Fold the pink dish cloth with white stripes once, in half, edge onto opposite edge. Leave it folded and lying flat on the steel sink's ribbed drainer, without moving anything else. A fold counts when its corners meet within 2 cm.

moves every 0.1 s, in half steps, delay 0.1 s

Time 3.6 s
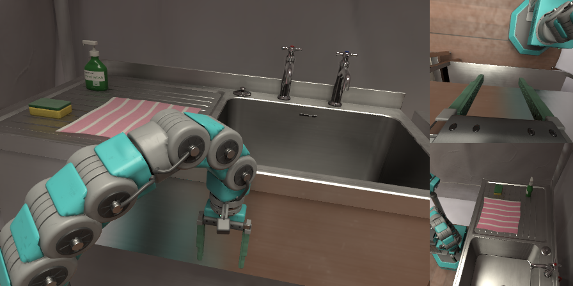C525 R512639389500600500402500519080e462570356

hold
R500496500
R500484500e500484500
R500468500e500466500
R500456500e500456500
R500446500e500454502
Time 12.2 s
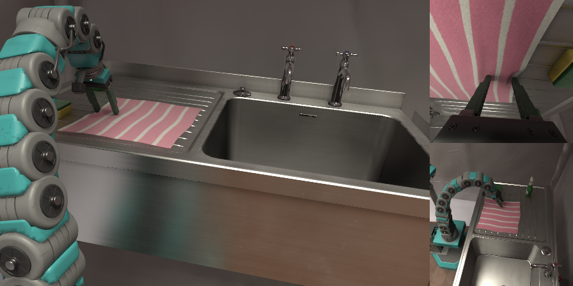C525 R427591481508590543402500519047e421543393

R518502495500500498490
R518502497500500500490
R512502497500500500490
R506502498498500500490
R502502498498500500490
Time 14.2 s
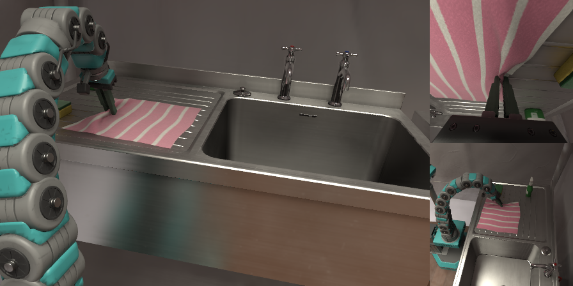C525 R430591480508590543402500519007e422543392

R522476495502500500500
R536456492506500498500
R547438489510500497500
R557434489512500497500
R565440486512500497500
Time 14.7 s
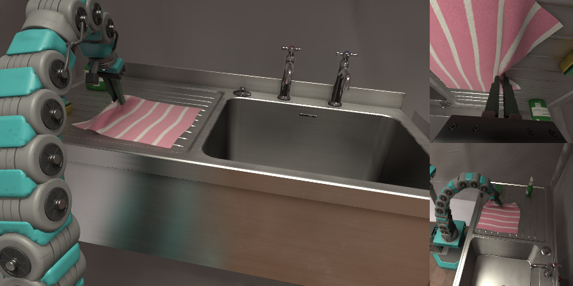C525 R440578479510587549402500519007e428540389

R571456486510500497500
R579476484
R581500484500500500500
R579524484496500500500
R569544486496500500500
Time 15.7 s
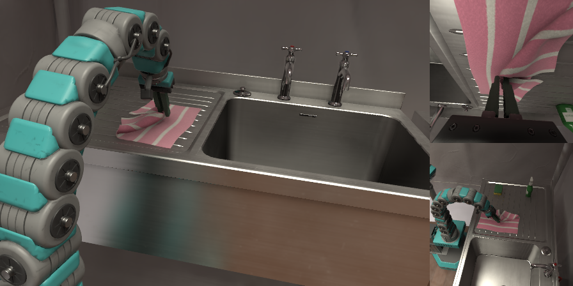C525 R470587473509587549402500519007e445541382

hold
hold
hold
hold
R502500498500500500513
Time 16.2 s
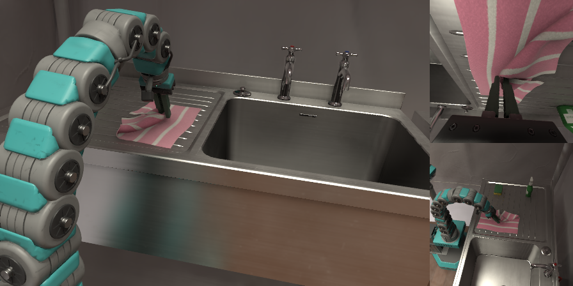C525 R470587473509587549402500519007e445541383

hold
hold
hold
hold
hold
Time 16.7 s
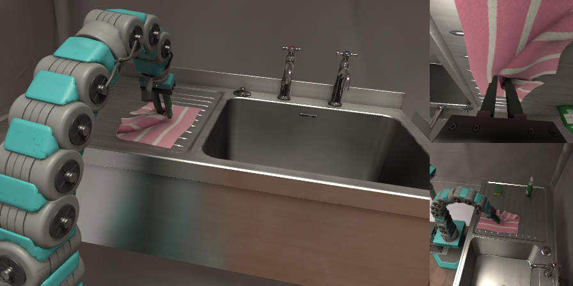C525 R470587473510587549402500519020e445541383

R500496500500500500511
R500480500
R498460498
R482448499500494500500
R460448504502486500500
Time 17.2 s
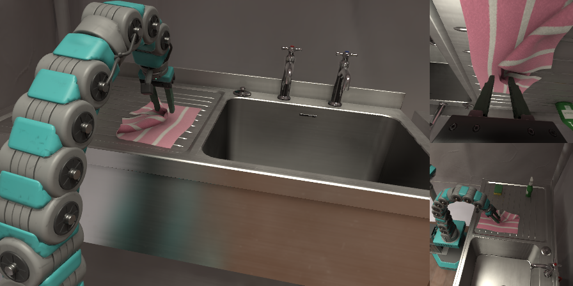C525 R468580473509587548402500517031e445540385

R434466506502476500500
R416488507502470500500
R416498507502470502500
R430498504502474502500
R450498503500482502500
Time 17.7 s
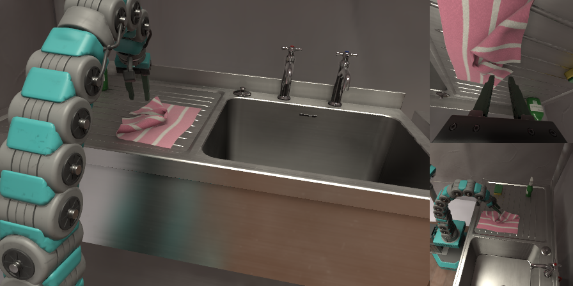C525 R448576475497586550400500493031e441539385

R468498500500490500500
R486500499500494500500
hold
hold
hold
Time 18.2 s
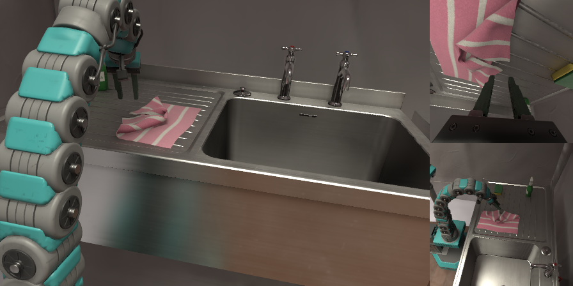C525 R444576475494586550401500488031e440539385

R501508512500496500500
R499522526498490500500
R498534538496486500500
R498540542496484500500
R498544530496490498500
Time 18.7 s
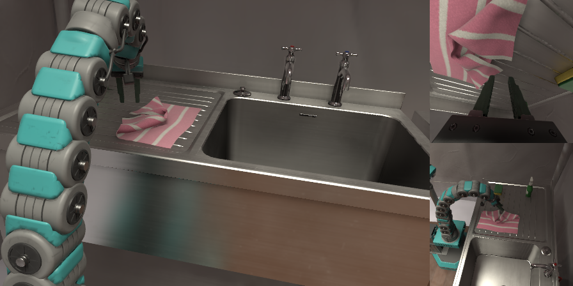C525 R443582482490588547402500480031e442541391

R501542514496494498500
R500530502496498498500
R502520498496500500500
hold
hold
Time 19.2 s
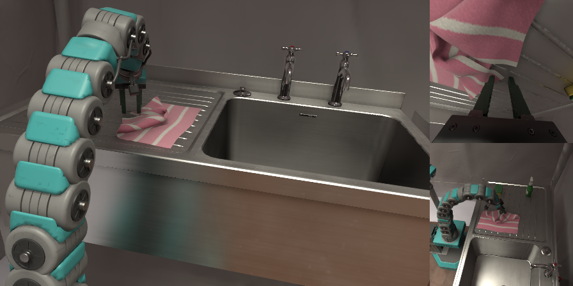C525 R443591485489589543403500476031e443543396

R502502498
hold
R502502498500500500469
hold
hold
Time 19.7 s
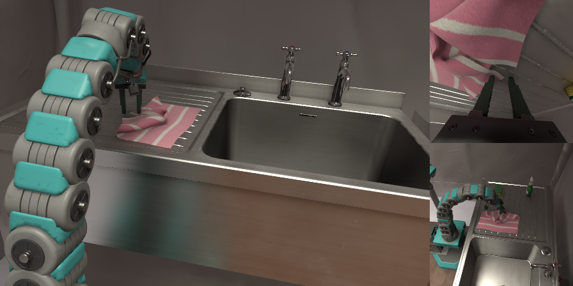C525 R443591485489589544403500476026e443543396

hold
hold
hold
hold
hold
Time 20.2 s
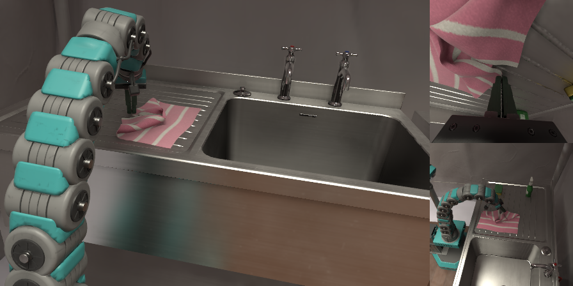C525 R443591485489589544403500476002e443543396

hold
hold
R508482502504500500500
R520458507508502502500
R533436512514504503500
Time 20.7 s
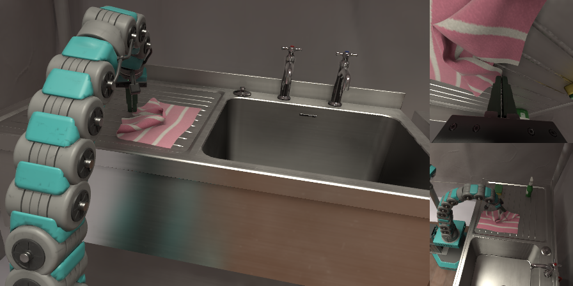C525 R445586486489588546403501476002e445543396

R543426518518506505500
R556424529524506507500
R564434539528508506500
R570440542530508504500
R576446540530510504500
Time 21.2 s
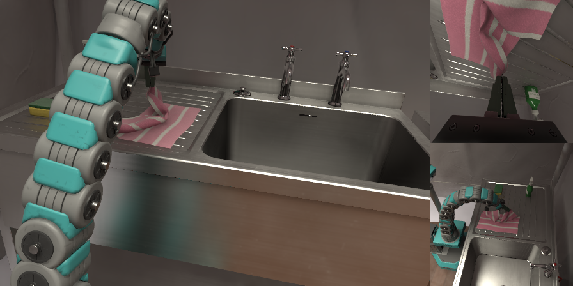C525 R460568494488576564402500482002e454543398

R582464538528510504500
R588486535522510503500
R585520525510510499500
R577550514496510498500
R562568503486508499500
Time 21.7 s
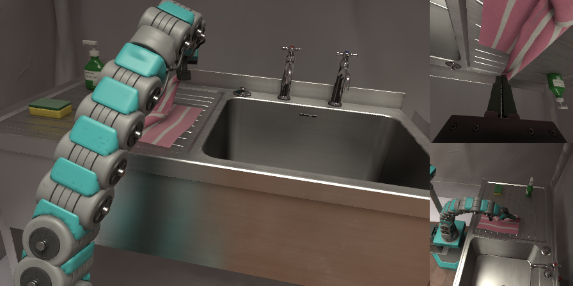C525 R482569502493567573401500490002e465547400

R546574498480506497500
R530560494482504497500
R516540495488502499500
R506520496
R502506496
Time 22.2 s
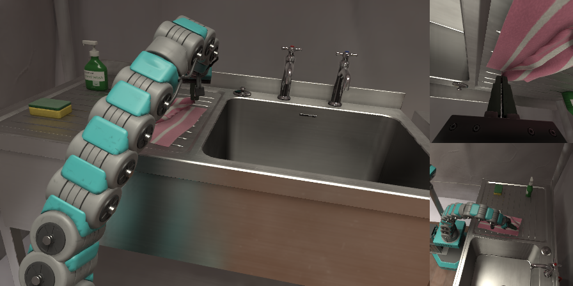C525 R489583502495576564400500493002e468550404

hold
hold
hold
hold
hold
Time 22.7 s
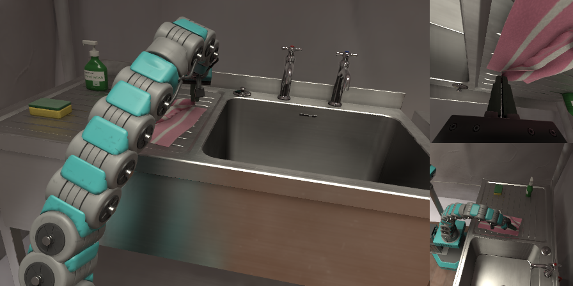C525 R489583501495576564400500493002e468550404

R500496498
hold
hold
hold
R508506502502496500500
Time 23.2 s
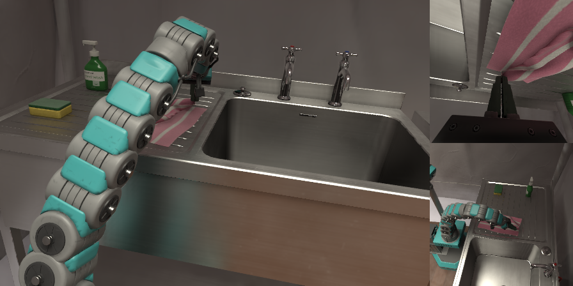C525 R489583501496576564400500493002e468550404

R516514505504490502500
R522518507506486502500
R522518507506486500500
R516514505504490500500
R510508503502494500514
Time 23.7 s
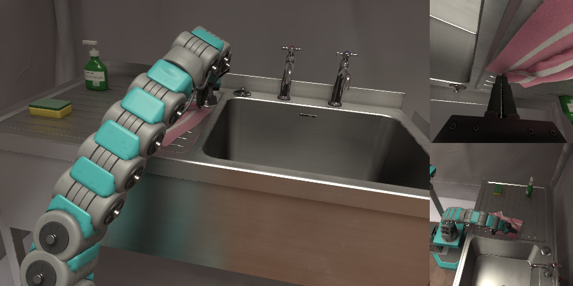C525 R494588503488574567402500482002e475554405

hold
hold
R500500498
hold
hold
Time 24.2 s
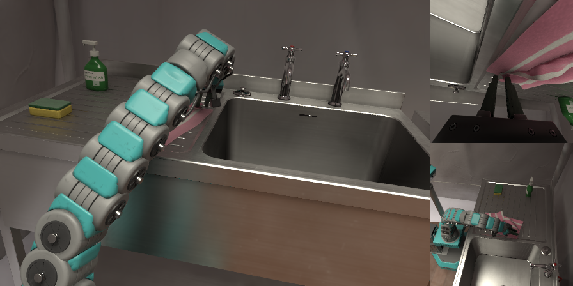C525 R494588504487574567402500481016e476555406

R502498498502500500500
R508498500504500492500
R516496501503500484500
R522494503503498486500
R526496505501500490500
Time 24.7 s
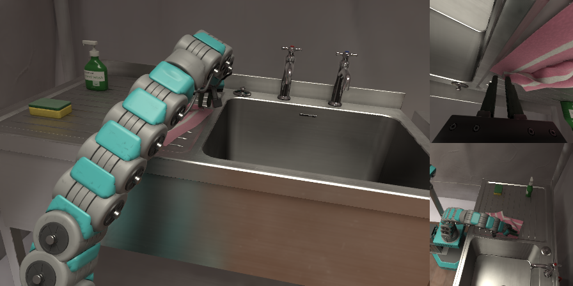C525 R498588504493573568402509480016e476555405

R528498504502500492500
R528500504502500494500
R526500503
R522500503500500498500
R514498501
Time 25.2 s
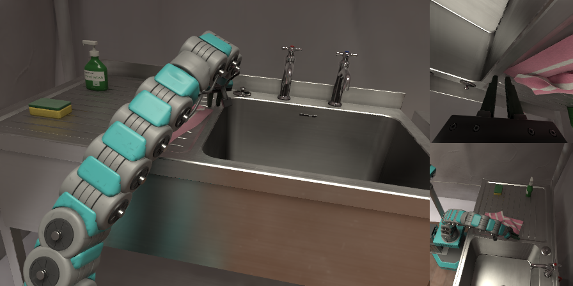C525 R505588506496573568403513480016e478557408

R506496500502502498500
hold
hold
R498482496502500506515
R492464492505502514500
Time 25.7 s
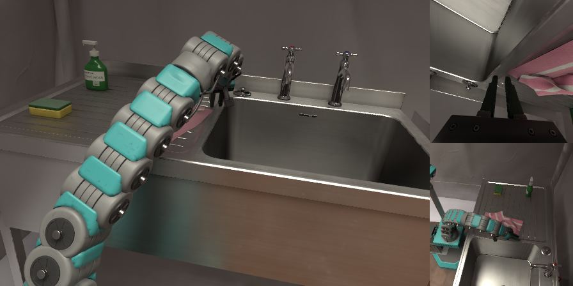C525 R505587506496572569403512481016e479557408

R483450487507508520500
R467448482505512522500
R447462475501518514500
R430482468494524506500
R418496460488528505500
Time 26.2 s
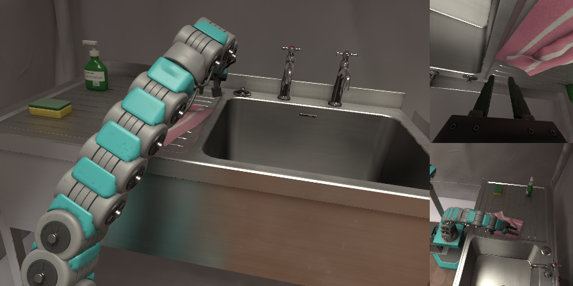C525 R496577501495570572400499493031e475553403

R416498460486530505500
R416500460486532503500
R416496459486532503500
R416500459486530505500
R416496459486530505500
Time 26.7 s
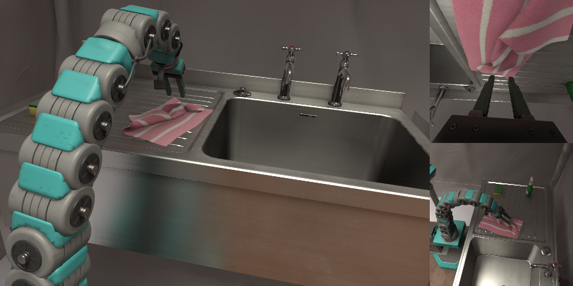C525 R471577490514578561403497526031e445542391

R414496459486530503500e422492500
R414498461486530503500
R420496464486528505500
R432498468488524505500
R451502477490516505500
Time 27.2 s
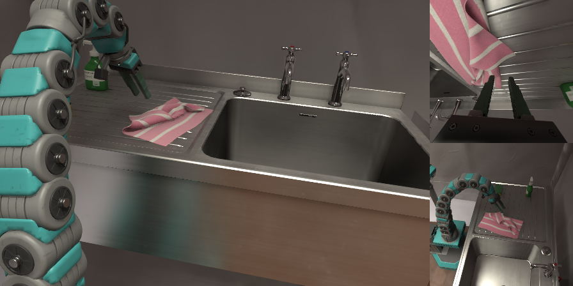C525 R449577480527584546414499552031e425541392

R467498484494510502500
R483500491496506502500
hold
hold
hold
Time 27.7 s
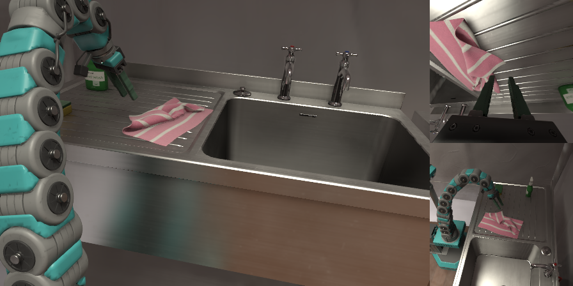C525 R444577478529586543417500556031e422542393

R500512502496496502500
R500526504494492502500
R502538506494490504500
R500542504494490504500
R500540504494494504500
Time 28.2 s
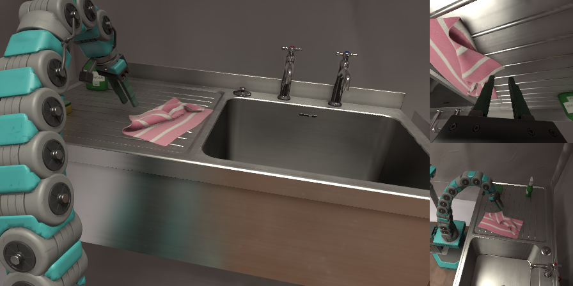C525 R444585479524588540414500551031e424543394

R500536500494498504500
R502526498
R502514498498500502500
hold
R502502500
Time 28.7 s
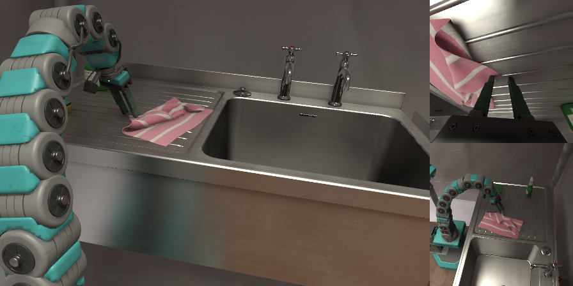C525 R444591479521590538413500550031e425543395

hold
hold
R502502500500500500469
hold
hold
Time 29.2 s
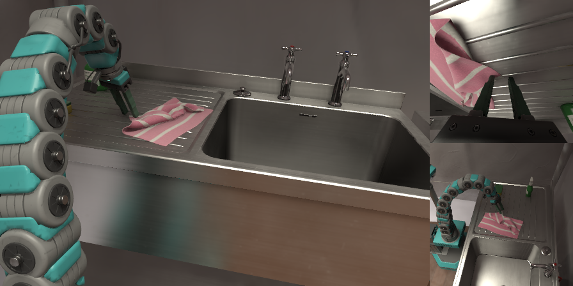C525 R444591479522590537413500550027e425543395

hold
hold
hold
hold
hold
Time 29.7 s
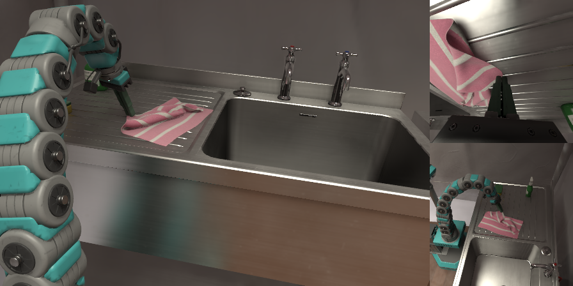C525 R444591479522590538413500550001e425543395

hold
hold
R506482494502500500500
R511462483506500498500
R518440471510502495500
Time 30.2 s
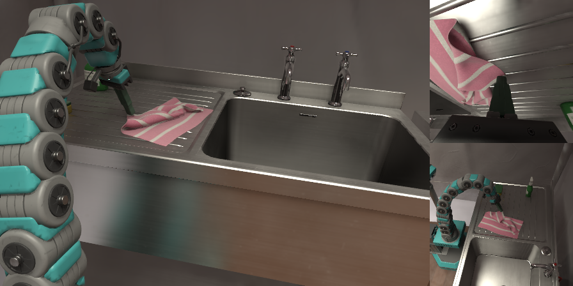C525 R445587478522589539413500550000e425542393

R522432463510502493500
R517456473
hold
hold
hold
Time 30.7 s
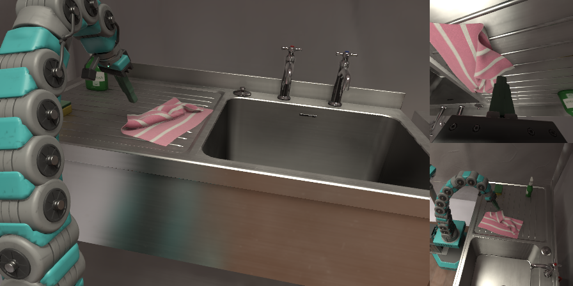C525 R448578473525587543414500550000e425540388

R502498498500500500532
hold
hold
hold
hold
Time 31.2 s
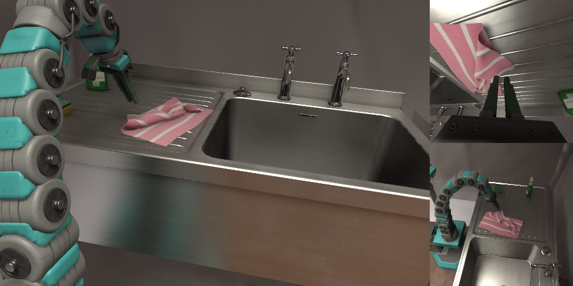C525 R448578473525587543414500550020e425540388

hold
hold
hold
hold
hold
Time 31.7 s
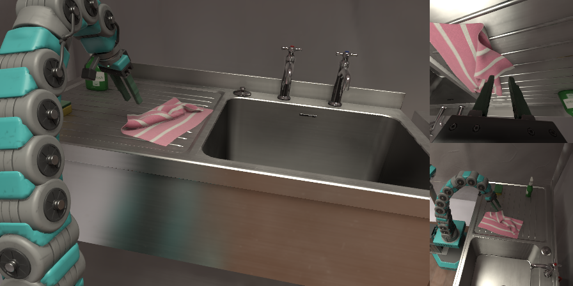C525 R448578473525587543414500550032e425540388

hold
hold
R502500498
hold
hold
